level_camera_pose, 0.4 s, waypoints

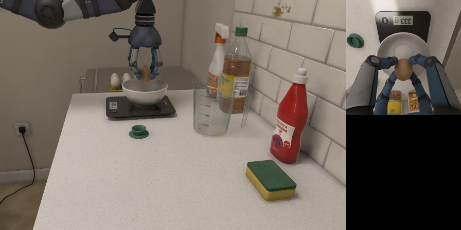R -80 248 878, 0 100 0, 54 0 84, 38, tips 0 -27 146, 27 0 147, 0 27 146, -27 0 147. Base. Camera 1281, 2 41 91, 100 -4 0
R480562470500600500554500584038t500500500i500500500m500500500r500500500 B500500500

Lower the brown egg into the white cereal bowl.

R480573470500600500554500584023t500504498i491500497m500493497r509500497
